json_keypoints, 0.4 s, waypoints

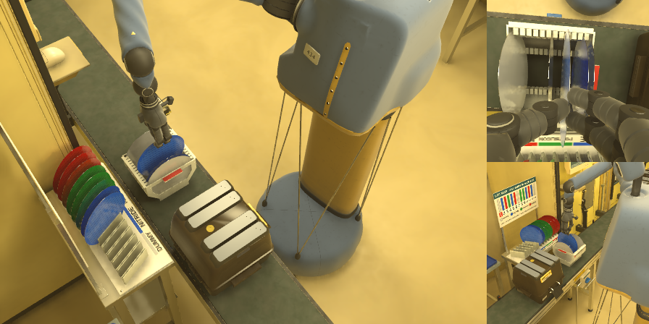R 569 -359 286, 2 8 -100, 18 98 8, 0, tips 0 -9 176, 15 9 177, -15 8 177. Base. Camera 1188 581 1811, -41 -36 -84, -68 73 2
{"arm": {"points": [567.1, -368.7, 406.0, 567.2, -368.7, 285.6, 570.8, -349.1, 287.3], "thumb": [0.0, -9.2, 175.8], "index": [15.2, 8.5, 177.4], "middle": [-15.2, 8.3, 177.4]}, "base": [0.0, 0.0, 0.000]}

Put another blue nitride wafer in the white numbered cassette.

{"arm": {"points": [567.1, -368.6, 395.2, 567.7, -368.4, 274.8, 571.3, -348.8, 276.5], "thumb": [0.0, 6.6, 167.9], "index": [15.2, -3.4, 171.6], "middle": [-15.2, -3.6, 171.8]}, "base": [-0.1, 0.0, 0.000]}
